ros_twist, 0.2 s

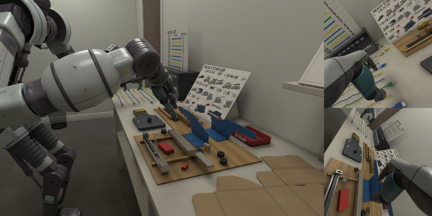R 677 -444 162, 45 0 -89, 29 94 15, 26, tips 21 26 153, 22 90 154, 9 54 92. L 532 195 117, 0 0 -100, -98 -22 0, 49, tips 21 -10 153, 21 -105 155, 9 -54 93. Camera 534 -1143 385, 14 95 -30, 99 -14 0

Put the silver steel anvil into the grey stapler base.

right_twist: {linear: {x: 0.068, y: -0.067, z: -0.027}, angular: {x: -0.12, y: -0.25, z: 0.59}}
right_gripper: {position: 0.026}
right_thumb: {thumb_x: 0.000, thumb_y: 0.000, thumb_z: 0.000}
right_index: {index_x: 0.000, index_y: 0.000, index_z: 0.000}
right_middle: {middle_x: 0.000, middle_y: 0.000, middle_z: 0.000}
left_twist: {linear: {x: -0.017, y: 0.113, z: 0.027}, angular: {x: 0.00, y: 0.00, z: 0.00}}
left_gripper: {position: 0.049}
left_thumb: {thumb_x: 0.000, thumb_y: 0.000, thumb_z: 0.000}
left_index: {index_x: 0.000, index_y: 0.000, index_z: 0.000}
left_middle: {middle_x: 0.000, middle_y: 0.000, middle_z: 0.000}
